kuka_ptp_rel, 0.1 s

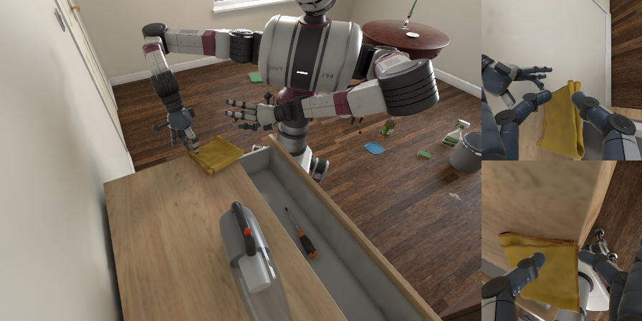R joints 103 89 75 129 -84 -64 158, 408 -324 217, 20 34 -92, -46 -80 -40, 42, tips 0 -31 145, 23 99 133, 0 29 146, -23 102 129. L joints 111 4 56 136 -13 40 -42, 272 -186 262, 8 -90 -42, -41 36 -84, 25, tips 0 22 145, 23 -101 131, 0 -20 147, -23 -101 131. Torso joints 241. Camera 962 45 826, -65 -21 -73, -31 95 0

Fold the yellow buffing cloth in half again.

R: PTP_REL {A1 0.05, A2 0.09, A3 0.03, A4 -0.05, A5 0.10, A6 -0.10, A7 -0.14}
R: GRIP(42.2)
